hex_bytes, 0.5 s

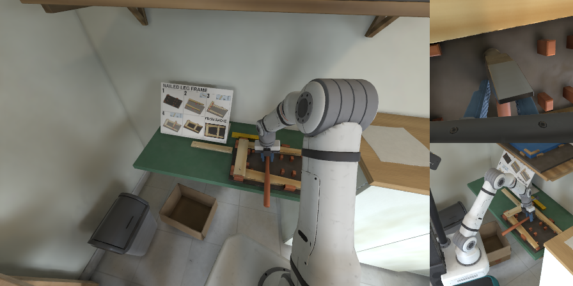R 270 646 490, 25 97 -2, 94 -25 -24, 31. Base. Head 29 47. Camera 1508, 0 73 68, 100 0 0

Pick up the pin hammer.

8007C885CAB07B07BBB6E800800800800800
